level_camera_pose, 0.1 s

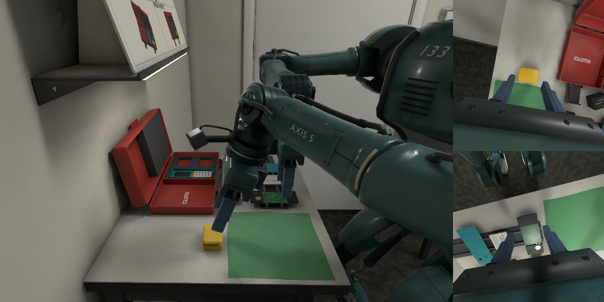R 127 328 540, 0 100 0, -2 0 -100, 58. L -15 309 409, -34 94 1, 2 0 100, 54. Base. Camera 378, 0 42 91, 100 1 0
R532582385500600500498500400058 L496577352466594501502500600054 B500500500

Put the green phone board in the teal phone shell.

R535584385
